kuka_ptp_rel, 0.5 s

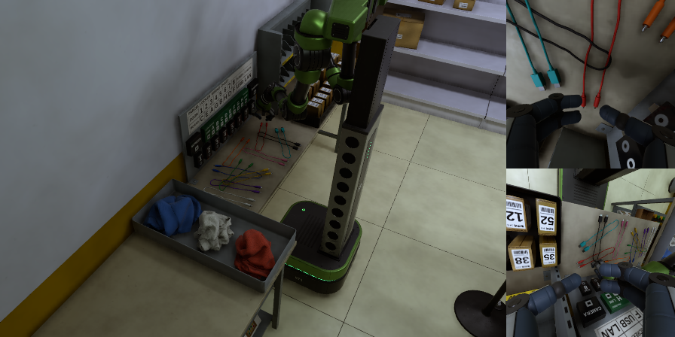R joints 38 -16 142 -1 -108 -138, 301 -326 313, 10 47 -88, -24 87 43, 22, tips 0 -20 130, 12 19 130, -12 19 130. L joints -50 17 63 -38 -64 -91, 465 -157 78, 4 -17 -98, 92 39 -3, 22, tips 0 20 129, 12 -19 131, -12 -19 131. Torso joints 760. Base. Camera -437 1631 1490, 35 -65 -67, -88 -48 1

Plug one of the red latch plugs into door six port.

R: PTP_REL {A1 -0.67, A2 -0.30, A3 0.44, A4 -0.34, A5 -0.04, A6 0.49}
R: GRIP(22.3)
L: PTP_REL {A1 0.25, A2 -0.45, A3 0.64, A4 0.18, A5 0.11, A6 -0.27}
L: GRIP(21.9)
SET_base({forward -2.8, left -55.8, turn_left 0.18})
